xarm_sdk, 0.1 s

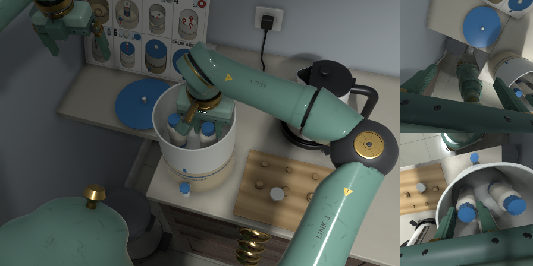R 460 -105 237, 0 -1 -100, 12 99 -1, 39. L 560 190 352, 0 0 -100, 0 -100 0, 110. Camera 60 -184 919, 49 12 -86, 14 -99 -6
right.set_servo_cartesian([459.9, -104.6, 236.7, -179.5, 0.0, 173.3])
right.set_gripper_position(302)
left.set_servo_cartesian([560.2, 189.6, 352.5, 180.0, 0.1, 0.0])
left.set_gripper_position(850)

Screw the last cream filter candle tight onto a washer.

right.set_servo_cartesian([460.4, -104.6, 237.1, -179.8, 0.1, 200.8])
left.set_servo_cartesian([560.1, 189.4, 352.6, 180.0, 0.0, 0.0])
